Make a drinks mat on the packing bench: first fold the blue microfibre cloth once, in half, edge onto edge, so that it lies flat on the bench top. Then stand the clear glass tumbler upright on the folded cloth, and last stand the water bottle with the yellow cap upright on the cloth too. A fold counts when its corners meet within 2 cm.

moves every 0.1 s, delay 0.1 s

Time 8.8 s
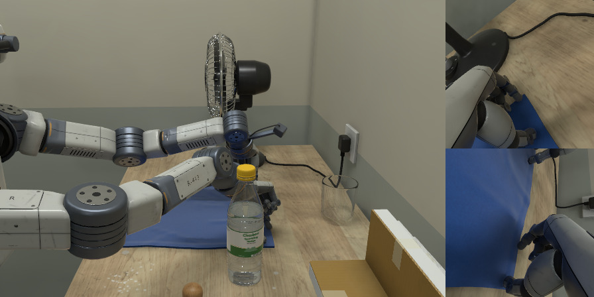C519 R522616447546588485528502596028t515517624i515577626m506544574r490540566l478539560e459569374 L523615507517599499489501401029t515483624i515424625m506456574r490460566l478460559e445582487

R503508499500499500500
R503507499 L500509500
R502506499t500500501 L500507500
R501505499 L500506500
Ri501501500 Lt501500501
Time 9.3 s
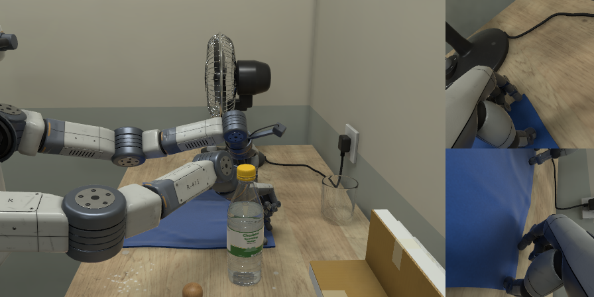C519 R522616447547587487527500596028t514517624i514576625m506544574r490540566l478539560e459571374 L523615507517598499489501401029t515483624i515423625m506456574r490460566l478460559e445583487

hold
Rt501500500
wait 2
Rt502499500 L500506500i500500501
hold
R501504500t501505500i500496501 L500505500t500495500i500505500
Ri500496500 Li500507500
Ri500495500 Lt500494499i500507499
Rt501505500i501494500 L500505501t500494500i500507500
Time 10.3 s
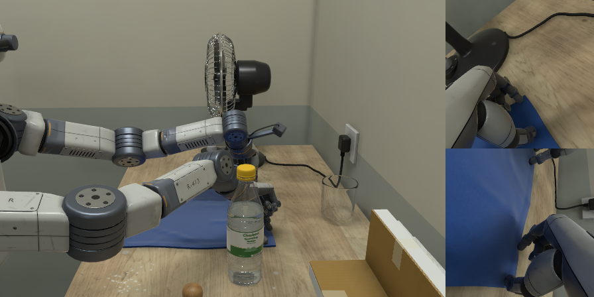C519 R522616447547587486527501596024t514520625i514575625m506544574r490540566l478539560e459570374 L523615507517599499489501401025t515481625i515427626m506456574r490460566l478460559e445583487

Rt501505500 L500504501i500507500
Rt501505500i501494500
Rt501505500i501493500 Lt499493499i500507499
Rt501505500 Lt499492499i500507499
Rt501505500i501492500 Li500506500
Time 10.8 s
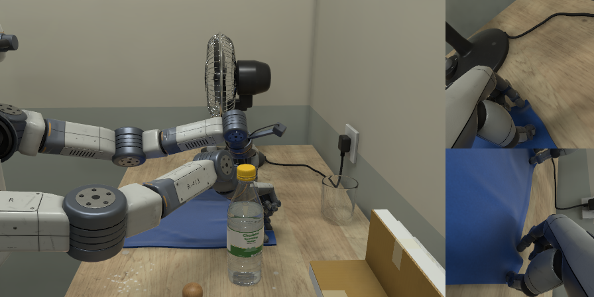C519 R522616447547587487527500596018t514525625i515573626m506544574r490540566l478539560e459570374 L523615507517599499489501401017t515478625i515436625m506456574r490460566l478460559e445583487

R500504498t500505500i500496499 Lt500498499i501504500
Rt500505500 Li501505500
Rt501505500 Li501506500
Rt501506500
R501504499t501506500i501497500 Lt500499500i501506500
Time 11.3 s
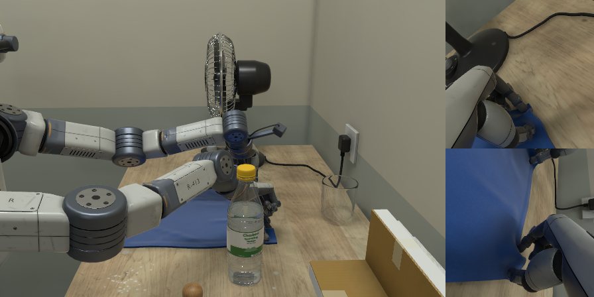C519 R522616447547587486527501596011t514532625i514572626m506544574r490540566l478539560e459570374 L523615507517599499489501401013t515478624i516444626m506456574r490460566l478460559e445583487

R501505499t501506500i501498500 Li501506499
Rt501506500 Li501506498
Rt501506499 Lt500497500i500502499
R500504499t501507499 L500505500t500492499i500504499m500500499r500500499l501500499
Rt501507499 Lt500488498i501507498m500500497r500500497l500500497
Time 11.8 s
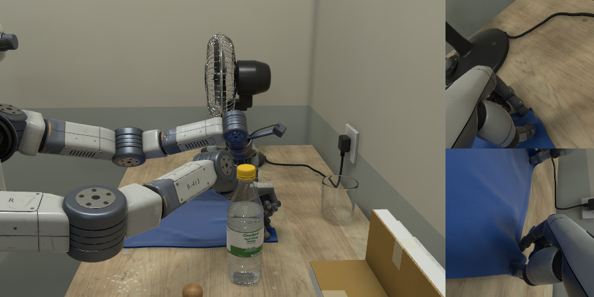C519 R522616447547587487527500596003t514540625i515571626m506544574r490540566l478539560e459570374 L523615507517599499489501401009t516478624i517451625m506456574r490460566l478460559e445583487

L500504501t501486497i502510496l501500497
R501505499t501504500 Lt501486497i502510496m500500497r500500497
Lt500486497m500500497r500500497l501499498
R500504499t501502500 Lm500500497l500500498
Rt501501499i501493499 L500504502t500485497i500509496m500500497r500500497l500500498
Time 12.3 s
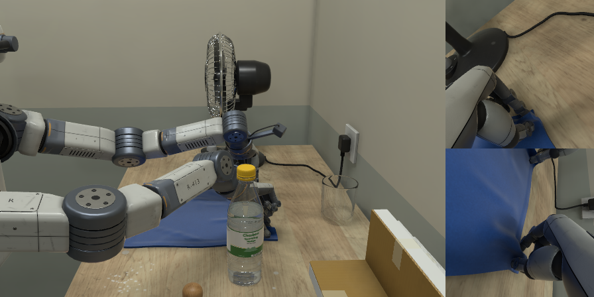C519 R522616447547587487527500596000t514546625i515572626m506544574r490540566l478539560e459570374 L523615507517599499489501401003t516474624i519456623m506456570r490460561l479460556e445583487

Rt501505497i501489498m500500498r500500498l501500498 Lm500500497r500499497l500500498
R501505499t502509496i502485497m500500497r500500497 Lm500500497l500499498
Rm500500497r500500497l501500497 Lm500500497r500499497l500499498
Rm500500497r500500497 L500504502501500500500m500500497l500499498
Rt501505498m500500497r500500497l501500497 Lr500499498
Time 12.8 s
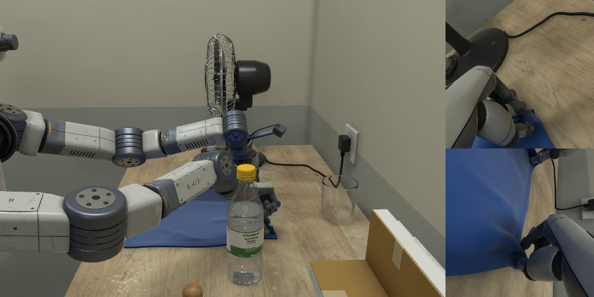C519 R522616447547587487527500596000t515549622i515568625m506544571r490540563l479539557e459571374 L523615507517599499489501401003t516473624i521456623m506456565r490459557l478459552e445583487

Rm500500497r500500497 Lm500499498l500499499
Rm500500497r500500497l500500498 Lr499498499
R502500498m500500497r500501497l500500498 L501500502500500500500
R505492498498501500500m500500497l500501498 L504493502500500499500
R508483499497501499500m500500497r500501498l500501498 L506486502499500498500
R508477499498500498500 L507481500499501497500
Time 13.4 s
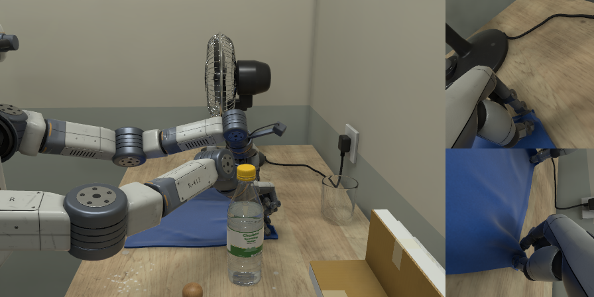C519 R523615447547587486527501596000t515549623i515567625m506544566r490540558l479539553e459570375 L523614507518598498488500401003t516473625i521456623m506455563r490457556l478458551e445582487

R508476500498500497500m500501498r500501498l500501499 L508478499499501496500
R510475499498501496500t501506497 L509476499499501495500
R511471498498501494500r499501499l500501499 L510472498498502494500
R513466497498500492500r499502499l500501499e500477502 L512467495497503491500e502493499
R505466495497500491500 L504467494496503489500e496497509
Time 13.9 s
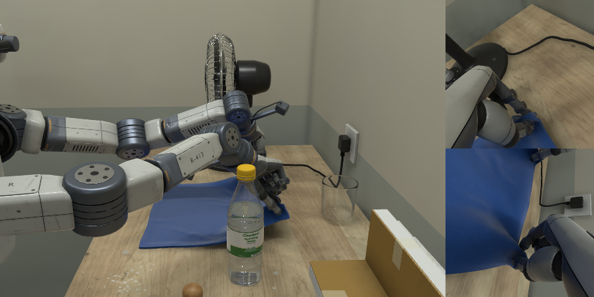C519 R528601447552583482528503596000t515548623i515567625m506545563r490542556l478541551e458563378 L528601506526596495486499401003t516473625i521456623m506455563r489457556l478458551e447577486

R489469495497500490500 L489471495496503487500e483508523
R473479496497500490500e504488472 L473480496496503487500t500485497
R462490497497501491500e503495474 L460490497496503488500
R456497498498501492500 L454497498496503490500
R456500498498500493500 L454500499496503491500t500485496
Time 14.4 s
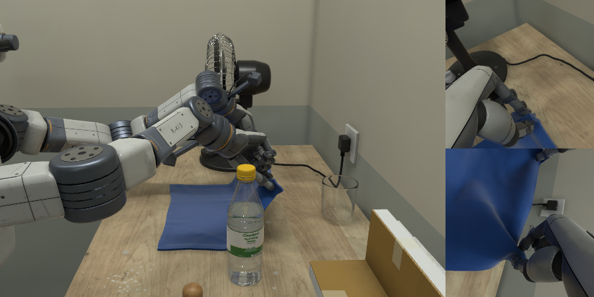C519 R521588444566572478529503596000t515548623i515566625m506545563r490543556l478542551e460554368 L520588503547587486480496402002t516472625i521455624m506455563r489457556l478458551e437583498

R460501498498500494500 L459500499497503493500
R470500499498501496500 L468501500498502495500
R481501499498501497500 L479501500498501497500
R492501500
hold
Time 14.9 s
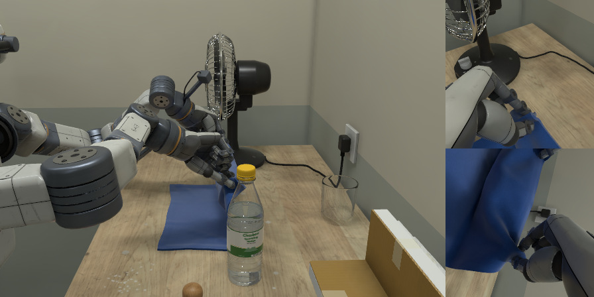C519 R503587443573563476529502596000t515548623i516566625m506545563r490543556l478542551e460552363 L502587502557580480475494403002t516472625i521455624m506455563r489457556l478458551e418590508

hold
hold
hold
hold
hold
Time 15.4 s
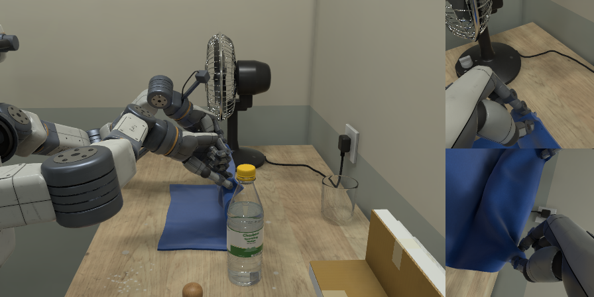C519 R502587443573563476530502596000t515548623i516566625m506545563r490543556l478542551e460552364 L501587502556580480475493403002t516472625i521455624m506455563r489457556l478458551e418590508

hold
hold
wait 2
R494510500498501498500 L492510501499501496500
R488520501497502495500 L485520502497501492500
R485525502496502493500 L482524503496501490500
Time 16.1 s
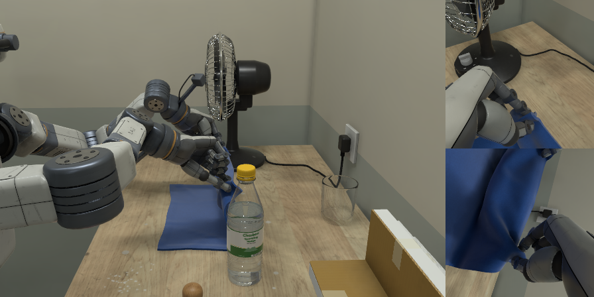C519 R500590443574561474530504595000t515548623i516566625m506545563r490543556l478542551e460553364 L499590502559578478474493404002t516472625i521455624m506455563r489457556l478458551e415591509

R484527502495502492500e500509514 L482525501496501489500e454522499
R484527501495502492500e499513515 L480525502497501489500e455529489
R482525501496502492500e499524514 L478525503497501490500e455530483
R481523501496502494500e498531511 L477523503497501492500
R481519500497501496500e497529509 L477519502498501494500
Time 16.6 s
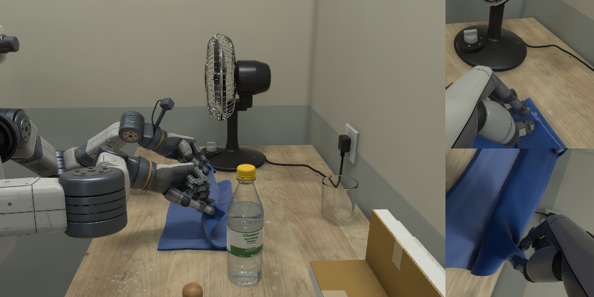C519 R491603444581548467534506594000t515548623i516566625m506545563r490543556l478542551e460561371 L489603503573563472470492405002t516472625i521455624m506455563r489457556l478458551e391604506

R482515499498501497500e496526507 L478515502499501496500
R482513499499501497500e495526506 L480513502499501497500
R486509499e496519503 L484509501
R493505499e498510501 L491505501
R499501499499500500500e499503501
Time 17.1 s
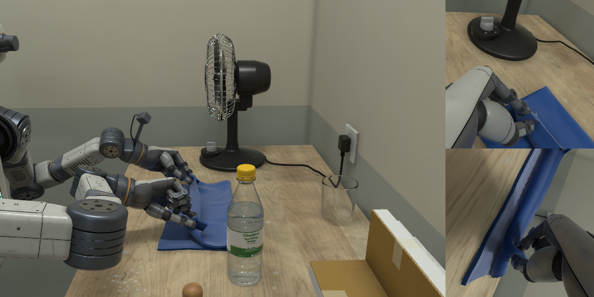C519 R483610444583543466535506593000t515548623i516566625m506545563r490543556l478542551e458575375 L479609503576557469468492406002t516472625i521455624m506455563r489457556l478458551e373610498

hold
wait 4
R501500499
R499500499 L499501500
R495501499e499505500 L493501500
R492502499e498509500 L489501500
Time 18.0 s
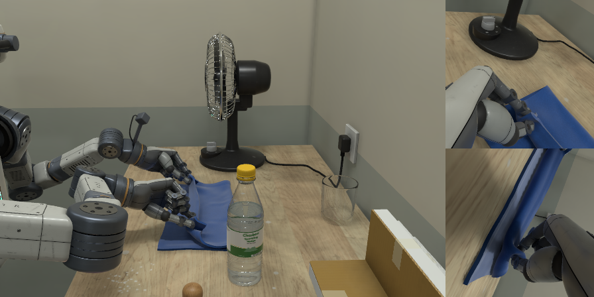C519 R482610444583543466535506593000t515548623i516566625m506545563r490543556l478542551e457576375 L479609503576557469468492406002t516472625i521455624m506455563r489457556l478458551e372610498

R490501499e497510502 L487501500
R491501499e497508502 L489501500
L494501500
R500500499
hold
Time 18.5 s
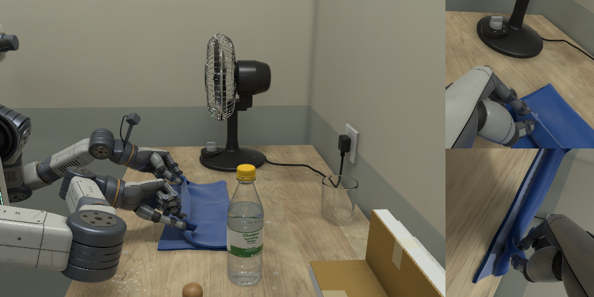C519 R478610444583543466535506593000t515548623i516566625m506545563r490543556l478542551e456580376 L473609503576557469468492406002t516472625i521455624m506455563r489457556l478458551e366610495

hold
R496500499 L500500501500499500500
R492501499e497508502
R491501499e496511503 L499501500
R492500499499501500500t501507498e496510503
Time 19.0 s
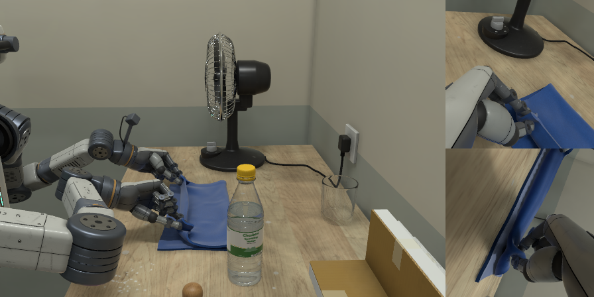C519 R475610444583543466535506593000t515548623i515566625m506545563r490543556l478542551e456582376 L473609503577557470469492405002t516472625i521455624m506455563r489457556l478458551e366610495

R495500499t501500499i501493498m500499502r500499502l500499501 Lt500489497i498503498m500501503r500501502l500501501
Rt500488501i500497499m500499506r500498506l501498505 Lt499496499i496490502m500501506r500501503l501503503
Rt499480501i499500500m500497509r500499506l500499506 Lt499500499i496480502m500502508r500502508l501502505
R500500500t499481502i499502501m500500509r500498508l501498507 Lt500501499i496477502m500501508r500501505
Rr500499505 Lt500502500i496479500m500500506l500500503
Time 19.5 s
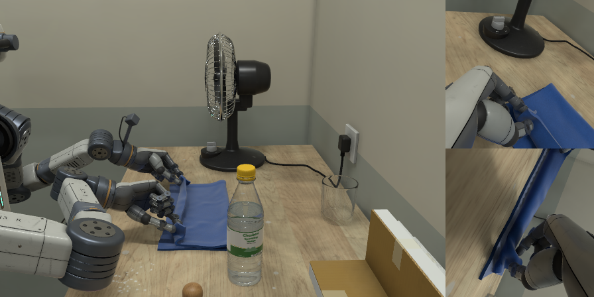C519 R473610443583543464536507593005t515534624i515565625m506542570r490541561l478540556e454584377 L473610503577557470469492405006t515471624i517444626m506457570r490459561l478460555e366610494

Rt500496500 Li498493499m500500502r500500502
Rr500500501 Lm500499501l500500502
Lr500500502
R496502500502499503500e498508496 L496501500501499504500r500500502l501500502
R492503499504498507500e495516492 L493502499503498510500i500501500
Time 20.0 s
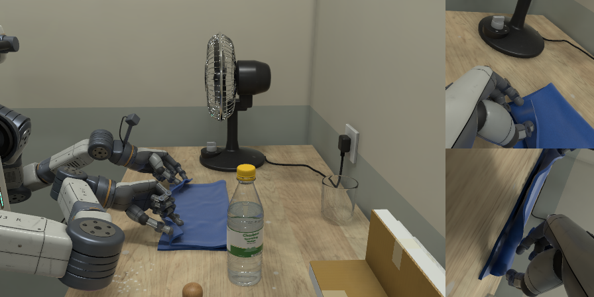C519 R473610443583543465536507593014t515527624i515568626m506544574r490540566l479539559e454584377 L473610503576558470469492405014t515473624i515432625m506456574r490459565l478460558e366610495

R489503499505497509500e496514491 L490501498505498513500t500499500r500501501
R486501499506497510500e497510492 L487500498505498514500t500494499i501505499m500500499r500500499
R485496498506497510500e499505493 L485495498504498514500t500491498i501508498m500500497r500500497l500500497
R486489498506498508500e502496497 L487488499504499512500i501506499
R491478499504499505500e506485502 L493477500503500508500t500505501i499497501m500500502r500500502l500500501
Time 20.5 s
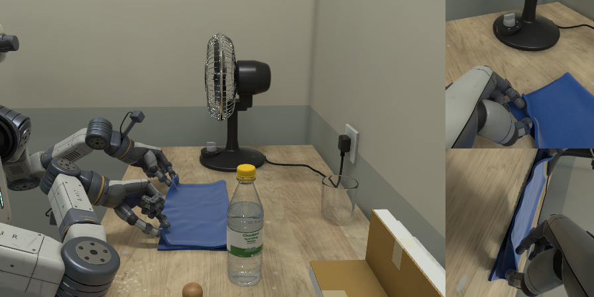C519 R466610443576560474530503595014t515527624i515567626m506544574r490540566l479539559e453590373 L465610503561576478475493404005t515467623i516438624m506456572r490459564l479461557e370605502

R496468500502499503500e510472505 L498468501501500504500m500500502r500500502l500500502
R499463501e511463507 L500463500500500502500m500500502r500500502
R499464501501500501500e510461505 L499465499m500500501r500500501l501500501
R499469501e507464503 L499469499e515478515
R500477500e504472501 L499477500500500501500e509477513
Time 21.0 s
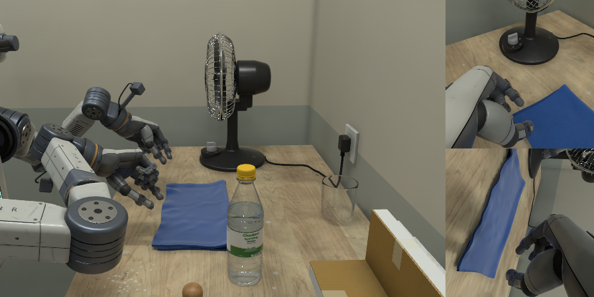C519 R464594443573564478529500596014t515527624i515567626m506544574r490540566l479539559e458575374 L463593503556580480475494403013t515473624i515434625m506457574r490460566l479461559e381596512

R500487500e502484500 L500487500e504485508
R500495500 Le501494503
hold
L500500500
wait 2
Lt500504501i500494501m500499503r500501501
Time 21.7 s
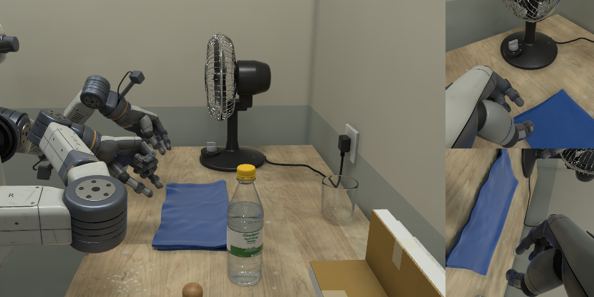C519 R464589443573564477529501596014t515527624i515567626m506544574r490540566l479539559e459568375 L463588503555581480475494403014t515473625i515434625m506457574r490460566l479461560e383589516

Lt500515502i501483503m499497520r500503511l501502505
Lt500526501i503472501m497477542r498488541l500500525
Lt501530498i505475499m496446545r497458553l497478545
Li505482497m499448528r497435540l492442539
Lt500514497i503489497m501466508r499445514l493440517
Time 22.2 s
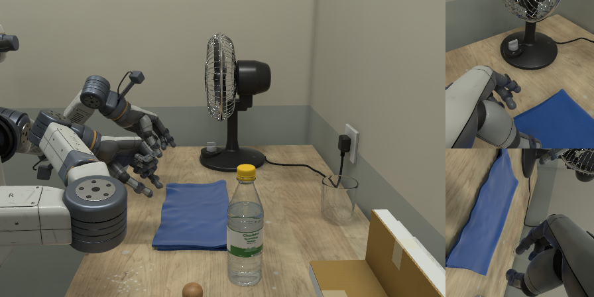C519 R464589443573564477529501596014t515527624i515567626m506544574r490540566l479539559e459568375 L463588503555581480475494403075t515502625i519404627m503421623r487436617l478452598e383589516

Lt500508499m501485500
Li501498500m500491500r501490498l500485494
Ll500493497
Li500499500m500497500
Li500498499l500498499
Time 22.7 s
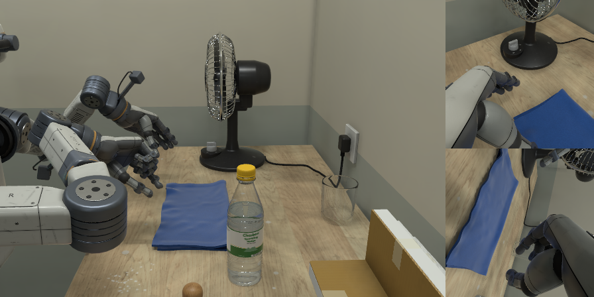C519 R464589443573564477529501596014t515527624i515567626m506544574r490540566l479539559e459568375 L463588503555581480475494403096t515512623i521396625m504394625r488393622l472397603e383589516

Rt500496501i500505501m500500504r500500501
Rt500484503i500518502m499501520r500499514l501499504
Rt500472501i502526500m497522542r498511539l501501527 Li500497499
Rt500468498i503529497m497555545r497545553l497525546
Rt500476496i503521496m498553528r497560540l491559539
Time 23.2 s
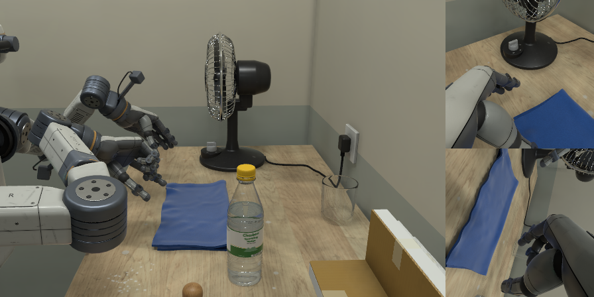C519 R464589443573564477529501596050t515506626i516589627m504553608r489543595l480536577e459568375 L463588503555581480475494403096t516512623i521397625m504394625r488393622l472396602e383589516

Ri505511498m500535508r499549515l492559516
Ri504504500m501518500r501527500l496540496
Ri502501500r501513498l500514495
hold
Rm500501500l501503498
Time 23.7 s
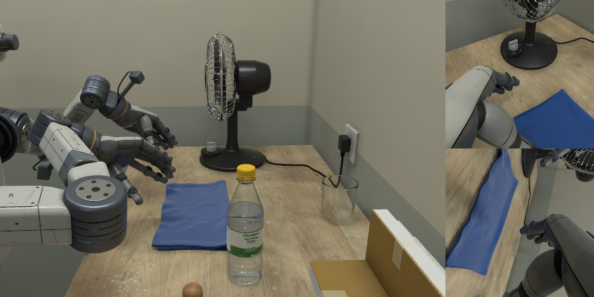C519 R464589443573564477529501596096t515488623i521604625m504606625r488606622l472602603e459568375 L463588503555581480475494403096t516513623i521395625m504394625r488393622l472396602e383589516

hold
Rt500502501i501500500m500499500r500499500l500499500
R503499498500499501500t500517502i500490500m500488500r500488500l500490505 L504502501500501498500
R509496496501498502500i500490500l500489505e502495488 L509506503500502496500
R517493493501498503500i500491499m500489500r500489500l500490504e504487479 L517511504500504493500
R523490490501497504500t500507500i500492500m500488500r500489500l500496501e504486471 L525514505499505490500
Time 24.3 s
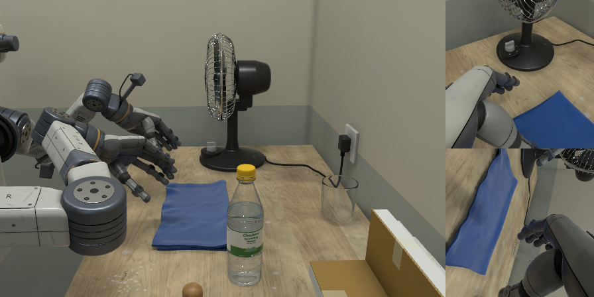C519 R467588442572566479527500596076t515503625i521592626m504596625r488596622l473592608e459567372 L466590503558578479473495404096t516513623i521395625m504394625r488393622l472396602e382591515

R530487487502497506500t500502500i500498500m500498500r500492500 L536516503499506488500
R536483483503497507500t500507500i500495500m500497500r500494500l500499500 L547517500499507487500
R539481481503497509500t500499500i500501500 L554515495499507487500
R539480481504498510500t500503500i500498500m500497500 L556510490499506488500
R537480481504500511500t500499500m500496500 L556506486499505490500
